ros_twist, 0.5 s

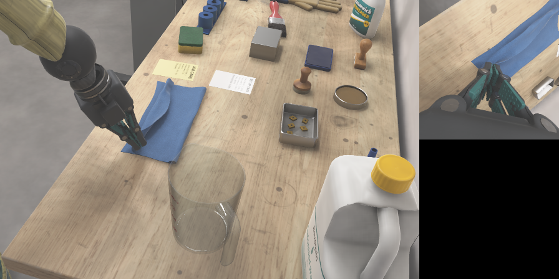R 624 -419 47, 43 -2 -90, 90 -4 43, 2. Camera 391 -1044 646, 41 62 -67, 87 -49 7

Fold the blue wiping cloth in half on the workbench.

twist: {linear: {x: -0.032, y: 0.005, z: -0.032}, angular: {x: -0.01, y: -0.29, z: 0.14}}
gripper: {position: 0.003}
